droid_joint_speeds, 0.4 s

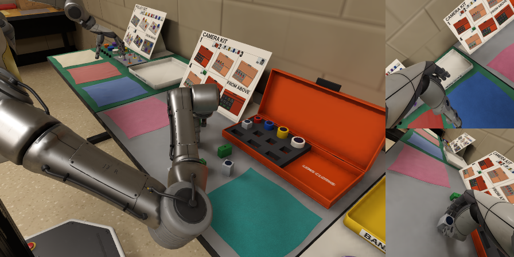R joints 40 46 -41 119 64 -69 1, 584 -122 42, 0 0 -100, 46 89 0, 24, tips 15 29 134, 26 69 135, 7 70 135, -11 45 61. L joints 77 113 -89 112 -88 38 -161, 494 485 179, 0 0 -100, -100 0 0, 104, tips 9 10 133, 25 -112 135, 6 -113 135, -11 -113 131. Torso joints 622. Base. Camera 174 -764 585, 44 71 -56, 85 -53 0

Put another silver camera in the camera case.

[0.18, 0.07, 0.11, 0.05, 0.12, -0.15, 0.21, 0.91, 0.000, 0.000, 0.000, 0.000, 0.000, 0.000, 0.000, 0.000, 0.000, 0.000, 0.003, -0.002, 0.00, 0.00, 0.00, 0.00, 0.00, 0.00, 0.00, 0.00, 0.000, 0.000, 0.000, 0.000, 0.000, 0.000, 0.000, 0.000, 0.000, 0.000, 0.000, 0.000, 0.000, 0.000, 0.000, 0.000]
